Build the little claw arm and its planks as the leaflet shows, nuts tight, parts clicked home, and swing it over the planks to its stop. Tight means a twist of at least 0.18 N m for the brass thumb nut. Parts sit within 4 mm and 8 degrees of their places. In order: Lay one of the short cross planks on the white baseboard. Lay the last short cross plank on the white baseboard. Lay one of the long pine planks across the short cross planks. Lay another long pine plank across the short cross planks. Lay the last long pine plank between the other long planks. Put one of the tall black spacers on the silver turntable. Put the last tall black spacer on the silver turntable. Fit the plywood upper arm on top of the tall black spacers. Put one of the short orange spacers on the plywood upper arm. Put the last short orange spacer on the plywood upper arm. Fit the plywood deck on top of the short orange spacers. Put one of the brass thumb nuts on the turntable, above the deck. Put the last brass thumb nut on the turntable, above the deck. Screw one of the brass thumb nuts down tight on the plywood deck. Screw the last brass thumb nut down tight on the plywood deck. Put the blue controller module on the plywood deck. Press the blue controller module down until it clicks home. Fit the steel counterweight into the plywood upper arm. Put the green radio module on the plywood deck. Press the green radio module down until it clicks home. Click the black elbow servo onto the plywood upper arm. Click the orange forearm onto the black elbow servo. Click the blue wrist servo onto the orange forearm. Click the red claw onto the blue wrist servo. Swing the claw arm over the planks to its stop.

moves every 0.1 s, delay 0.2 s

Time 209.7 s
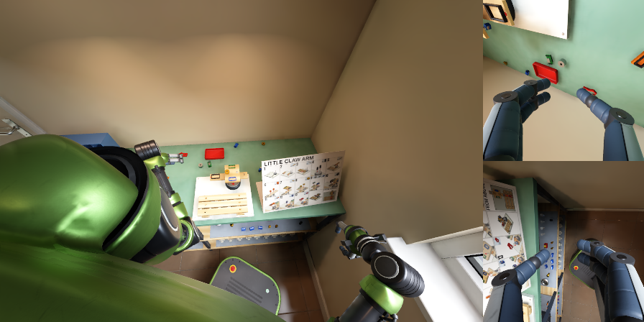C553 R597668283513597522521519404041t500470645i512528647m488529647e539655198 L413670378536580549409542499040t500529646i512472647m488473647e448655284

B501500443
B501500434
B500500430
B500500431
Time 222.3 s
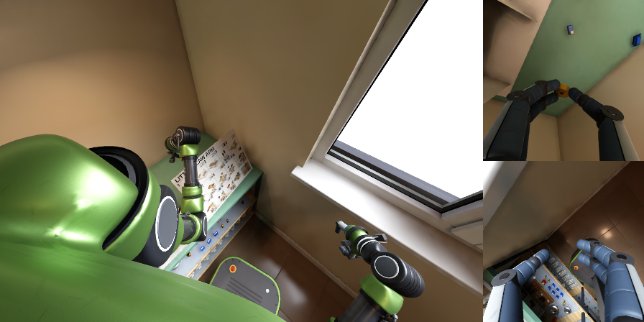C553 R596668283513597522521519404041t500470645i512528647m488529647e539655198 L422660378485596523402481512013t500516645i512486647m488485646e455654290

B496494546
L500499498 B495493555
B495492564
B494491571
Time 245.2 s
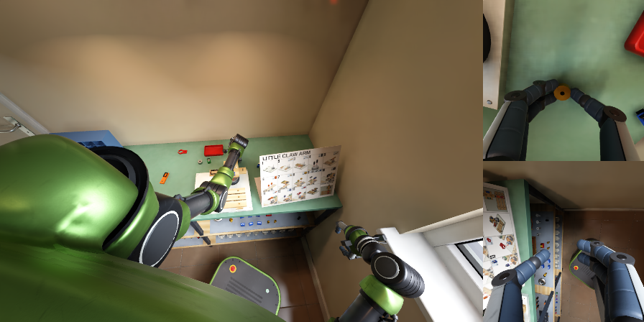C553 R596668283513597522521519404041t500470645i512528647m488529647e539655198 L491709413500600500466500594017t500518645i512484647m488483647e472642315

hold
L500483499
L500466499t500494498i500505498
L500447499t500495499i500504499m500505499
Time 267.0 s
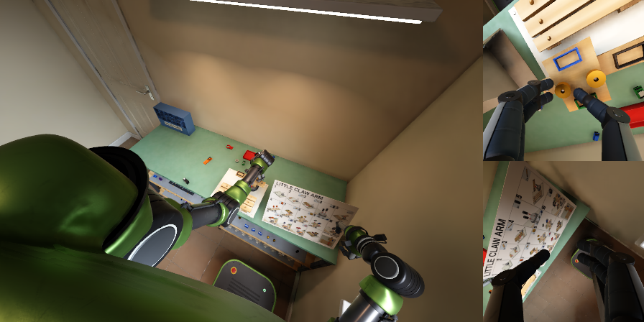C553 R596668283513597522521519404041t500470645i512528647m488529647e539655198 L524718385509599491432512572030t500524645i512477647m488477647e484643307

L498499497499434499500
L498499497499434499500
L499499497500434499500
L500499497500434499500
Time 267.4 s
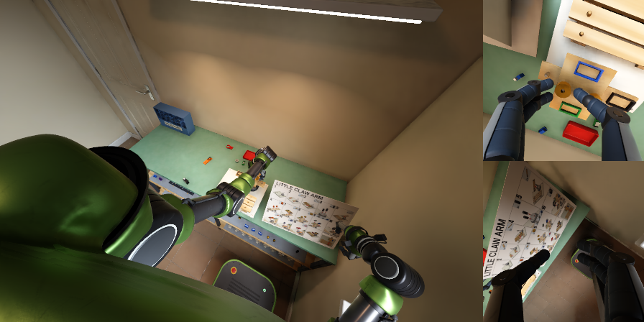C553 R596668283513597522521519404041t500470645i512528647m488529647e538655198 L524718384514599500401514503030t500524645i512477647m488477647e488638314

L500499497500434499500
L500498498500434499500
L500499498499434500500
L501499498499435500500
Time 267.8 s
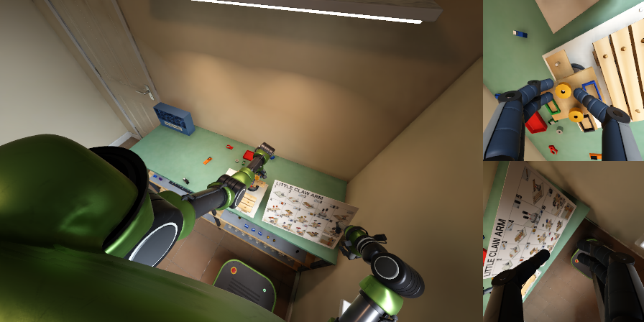C553 R596668283513597522521519404041t500470645i512528647m488529647e538655198 L524718384511599511428516432030t500524645i512477647m488477647e488635318

L501499499499435500500
L501499499499434499500
L501499499499434499500
L501499499498434499500
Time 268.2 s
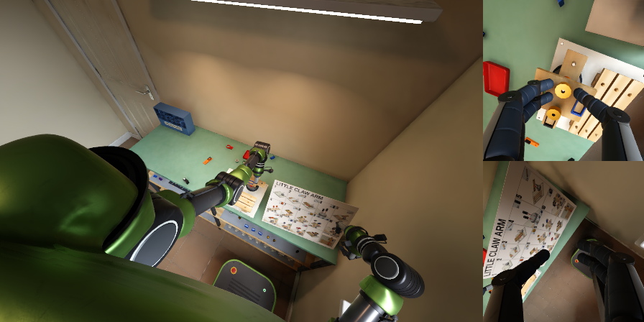C553 R596668283513597522521519404041t500470645i512528647m488529647e538655198 L525718384500599515497515401030t500524645i512477647m488477647e485635319

L501499500498434499500
L501499500499434498500
L500499501499434498500
L500499500500434498500
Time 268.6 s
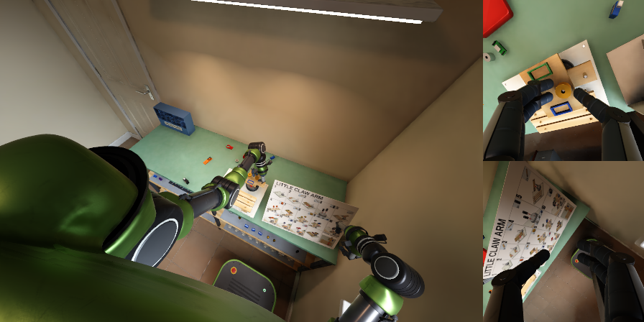C553 R596668283513597522521519404041t500470645i512528647m488529647e539655198 L525718384490599509568514428030t500524645i512477647m488477647e481640315

L500499501500434498500
L500499500501434498500
L499499500501435498500
L499500500501436498500
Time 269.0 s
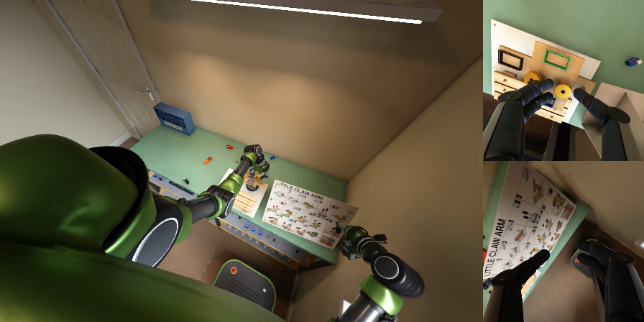C553 R596668283513597522521519404041t500470645i512528647m488529647e539655198 L525718384488599501598512488030t500524645i512477647m488477647e478644309

L499502501501443499500
L500505500501453499500t500496500i500505500m500505500
L500504500501471500500t500495500i500506500
L500503499501486500500t500495500i500506500m500505500
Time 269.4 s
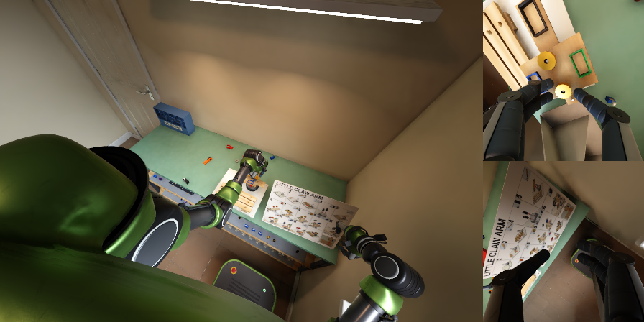C553 R596668283513597522521519404041t500470645i512528647m488529647e539655198 L525718385492599492576511564030t500524645i512477647m488477647e476648302

Lt500495500i500506500m500505500
Lt500495500i500502500m500501500
Lt500499500i500502499m500501499
Lt500494497i500507497m500506497
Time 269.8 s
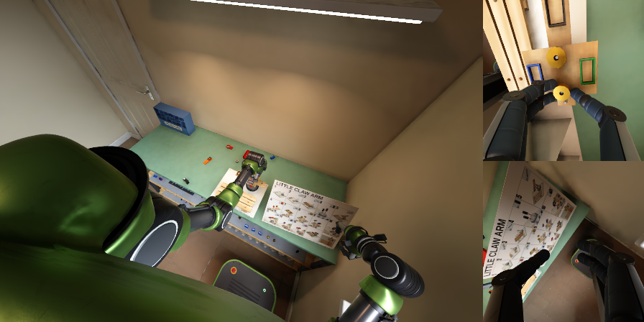C553 R596668283513597522521519404041t500470645i512528647m488529647e539655198 L525719385494599492562510577019t500518646i512482648m488482647e476648301

Lt500488494i500512495m500511496
L500499499500502500500t500483492i500515494m500514495
L500498499500511500500
L500498498500524500500t500485494
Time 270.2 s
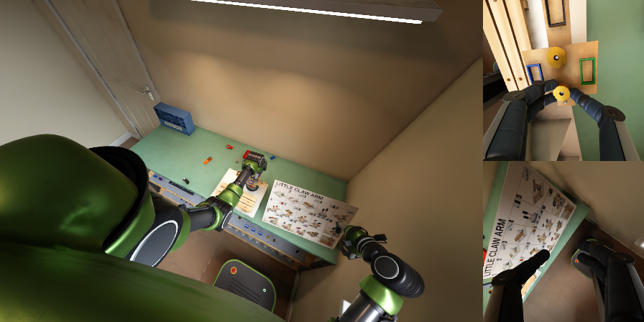C553 R596668283513597522521519404041t500470645i512528647m488529647e539655198 L525719385494599492563510577016t500516644i512483646m488483646e476648301

L500498498500539500500
L500498497500549500500
L500498497500555500500
L500498497500558499500
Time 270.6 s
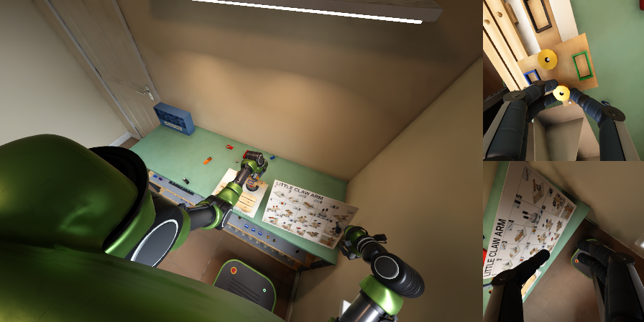C553 R596668283513597522521519404041t500470645i512528647m488529647e538655198 L525719384491599495587511548015t500516644i512484646m488484646e476648303

L499499498500559499500
L499499498499559499500t500487495i500512496m500509497
L499498498500558500500t500485494i500514495m500510496
L499498498500558500500
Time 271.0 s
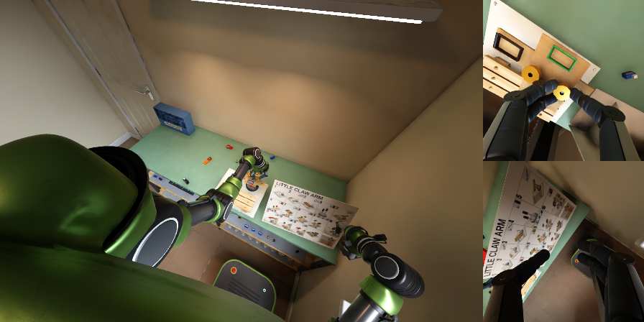C553 R596668283513597522521519404041t500470645i512528647m488529647e538655198 L525719384490599502598510482015t500516644i512484646m488485646e477644309

L498499498500558500500
L498498498499558500500
L498498499499558501500
L498498499499559501500
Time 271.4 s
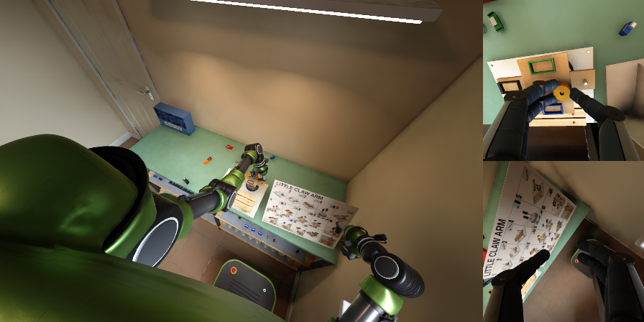C553 R596668283513597522521519404041t500470645i512528647m488529647e538655198 L525719384494599508564510424014t500516644i512484646m488485646e481638317

L497498499500559501500
L497498499500559501500
L497498499500558501500
L497498500500558501500
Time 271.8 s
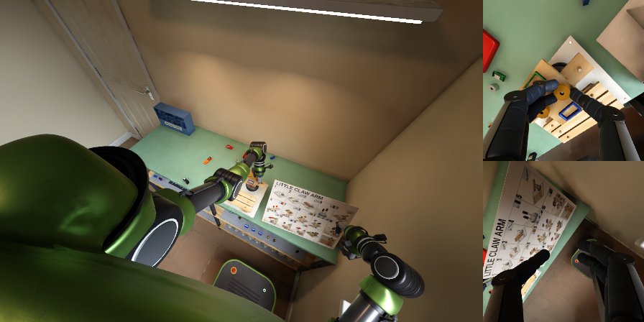C553 R596668283513597522521519404041t500470645i512528647m488529647e538655198 L525719383500599510500510401014t500516644i512484646m488485646e487631323

L498498500500558501500
L498499500501558501500
L498499501501558500500
L498499501500559500500
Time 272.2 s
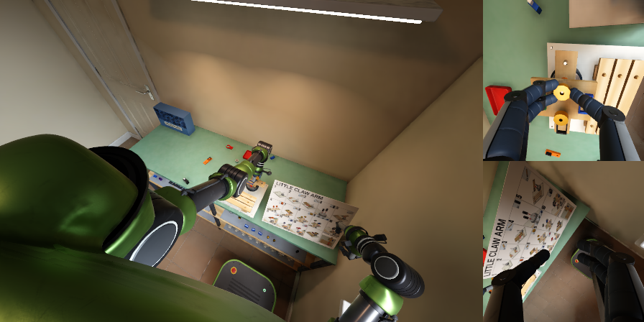C553 R596668283513597522521519404041t500470645i512528647m488529647e538655198 L524719384507599508436510423014t500516644i512484646m488485646e491629324

L498498501500559500500
L499498501501558501500
L499499501501558501500
L499499501501558500500
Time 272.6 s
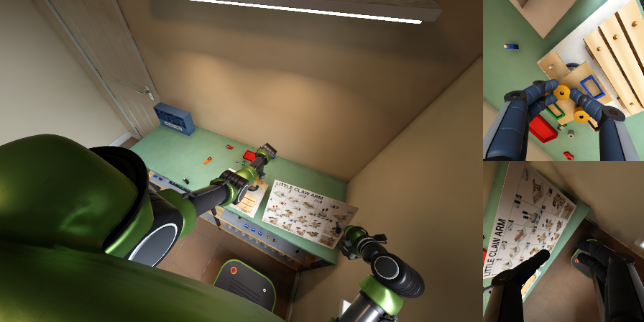C553 R596668283513597522521519404041t500470645i512528647m488529647e538655198 L524719384511599501402511482014t500516644i512484647m488485646e491634318

L500499501501558500500
L500499501501558500500
L500499501501558500500
L501499500500558500500
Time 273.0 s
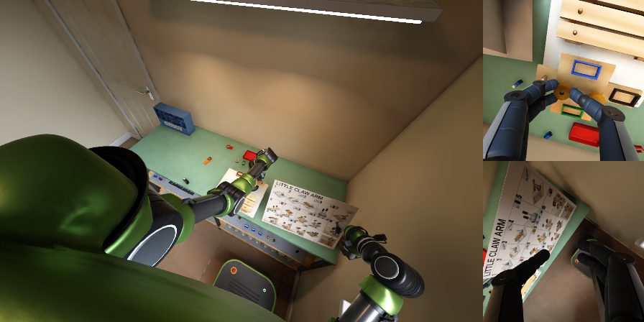C553 R596668283513597522521519404041t500470645i512528647m488529647e538655198 L524719385509599495413511549014t500516644i512484647m488485646e487641310

L501499500500558500500
L501499500501558500500
L501499500501558499500
L501499499501557499500
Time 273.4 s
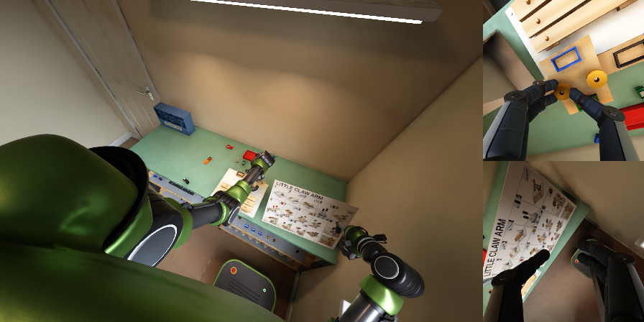C553 R596668283513597522521519404041t500470645i512528647m488529647e539655198 L525719385503599490465511593014t500516644i512484647m488485646e482646303

L501498499501551499500
L500498499501541500500
L500498500501526500500
hold
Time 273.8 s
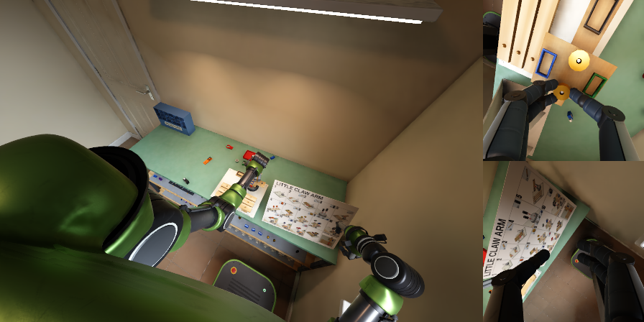C553 R596668283513597522521519404041t500470645i512528647m488529647e539655198 L525719385497599490525510596014t500516644i512484647m488485646e478648300

hold
hold
hold
Lt500493497i500508497m500505498
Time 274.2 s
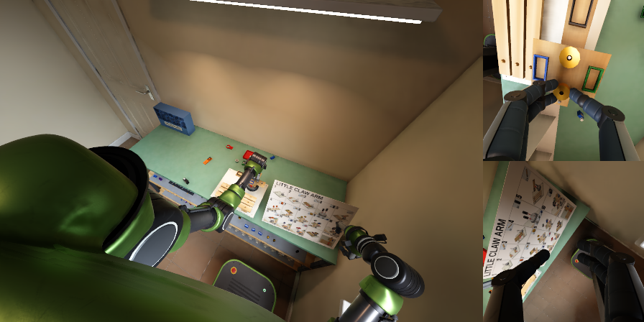C553 R596668283513597522521519404041t500470645i512528647m488529647e539655198 L525719385496600491535510593015t500516644i512484647m488484646e477649300

Lt500501500i500501500m500501500
Lt500502500i500499500m500499500
Lt500503500i500498500m500498500
Lt500503500i500497500m500497500
Lt500504500i500497499m500497499
Lt500502500i500497499m500497499
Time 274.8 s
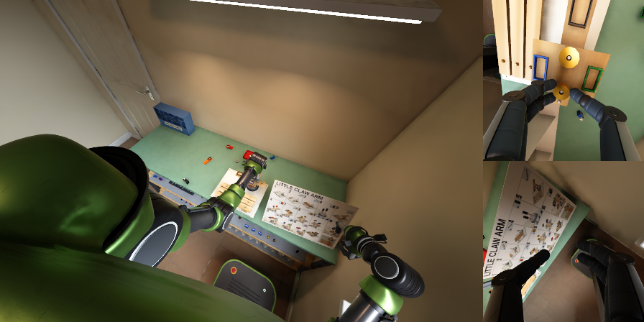C553 R596668283513597522521519404041t500470645i512528647m488529647e539655198 L525719385496600491535510593020t500518644i512481647m488481646e477649300

hold
Li500498500m500499500
Lt500502501m500499501
L499498498500493500500
L498496498500481500500t500502501m500499501
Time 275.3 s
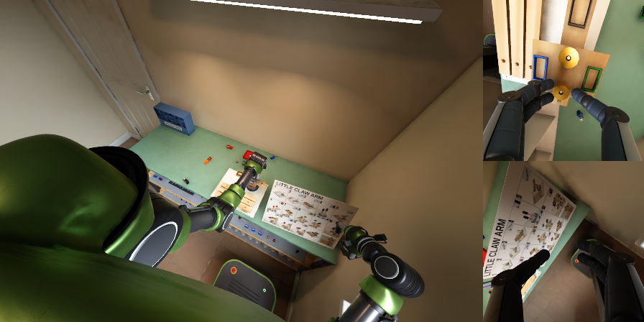C553 R596668283513597522521519404041t500470645i512528647m488529647e539655198 L525719385496600491535510593026t500521645i512477646m488478646e477649300

L498494499499465500500t500502500
L498495499499450500500
L498497500499440500500t500501500
L498499499500435500500
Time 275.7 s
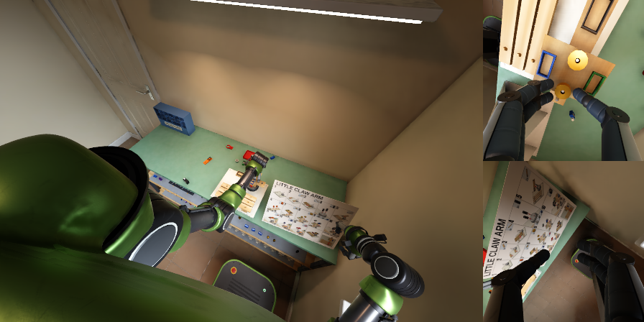C553 R596668283513597522521519404041t500470645i512528647m488529647e539655198 L525718385500599489502511599029t500524645i512477646m488477647e479648301

L498499500500434500500
L498499499499434500500
L498499499499434499500
L498499498499434499500
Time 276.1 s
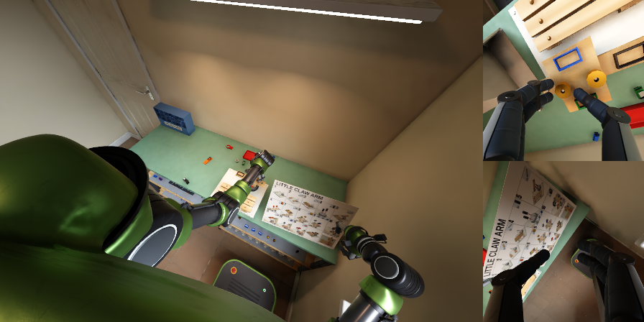C553 R596668283513597522521519404041t500470645i512528647m488529647e538655198 L524718385509599491432512572030t500524645i512477646m488477647e484644306

L498499497499434499500
L498498497499434499500
L499498497500434499500
L499499497500434499500
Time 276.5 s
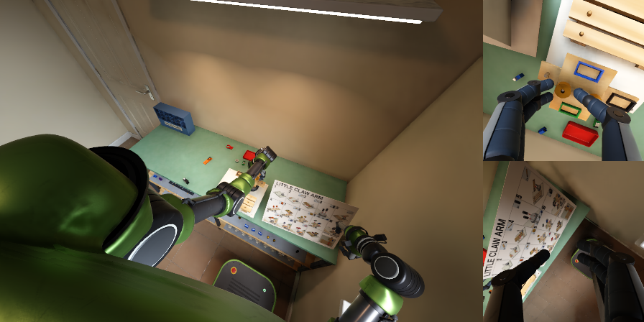C553 R596668283513597522521519404041t500470645i512528647m488529647e538655198 L524718384514599500401514503030t500524645i512477646m488477647e488638313

L500499497500435499500
L500499497500435499500
L500499498499434500500
L501499498499434500500
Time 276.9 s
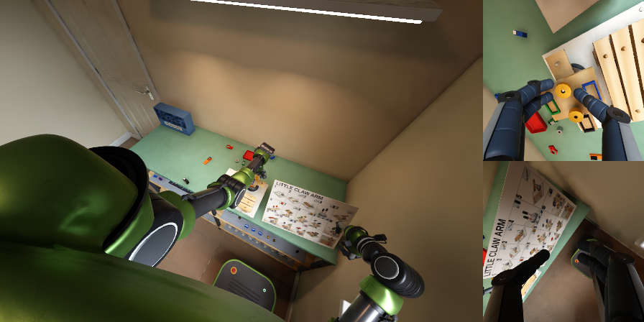C553 R596668283513597522521519404041t500470645i512528647m488529647e538655198 L524718384511599511428516432030t500524645i512477646m488477647e488635318

L501498499499434500500
L501499499499434500500
L501499499499434499500
L501499499499434499500
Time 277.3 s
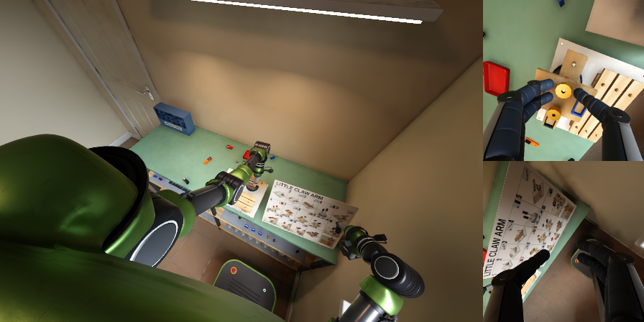C553 R596668283513597522521519404041t500470645i512528647m488529647e538655197 L525718384500599515497515401030t500524645i512477646m488477647e486635319

L501499499499434498500
L501499500499434498500
L500499500499434498500
L500499501499434498500
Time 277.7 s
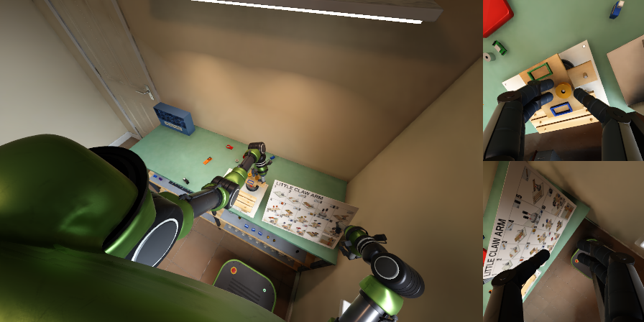C553 R596668283513597522521519404041t500470645i512528647m488529647e538655198 L525718384490599510568514428030t500524645i512477646m488477647e481639315

L500499501499434498500
L500499501500435498500
L499499500501435498500
L499500500501435498500
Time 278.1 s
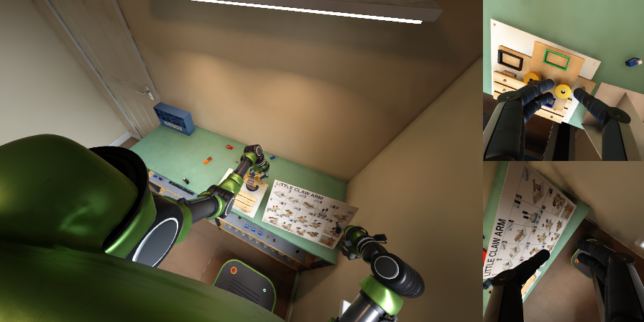C553 R596668283513597522521519404041t500470645i512528647m488529647e539655198 L525718384488599499599512497030t500524645i512477646m488477647e478644309

L499501500502439499500
L500503500501447499500
L500504500501462499500t500495500i500505500m500505500
L500503500501479499500
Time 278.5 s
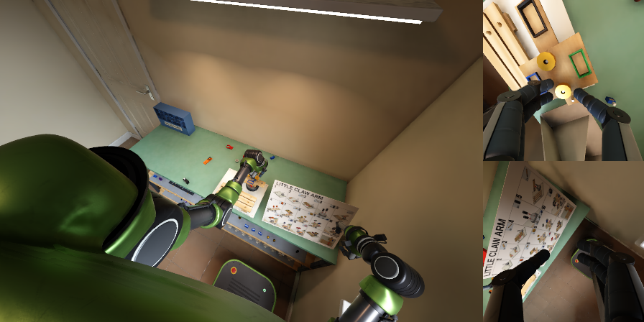C553 R596668283513597522521519404041t500470645i512528647m488529647e539655198 L525718385492599493576511564030t500524645i512477646m488477647e476648302

L500502499501491500500m500505500
Lt500495500i500505500m500506500
Lt500495500i500505500m500501500
Li500505500
